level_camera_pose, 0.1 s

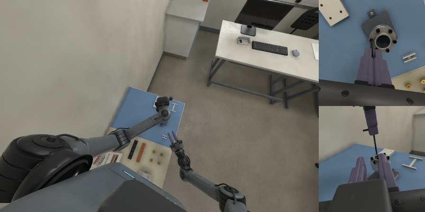R 88 832 68, -40 0 91, 91 0 40, 24. L 22 821 237, 0 100 0, 55 0 -83, 4. Base. Camera 1013, 0 94 33, 100 0 0
R522708267460500591591500540024 L505705309500600500555500417004 B500500500

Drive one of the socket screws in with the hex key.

L505706309500600500562500422000
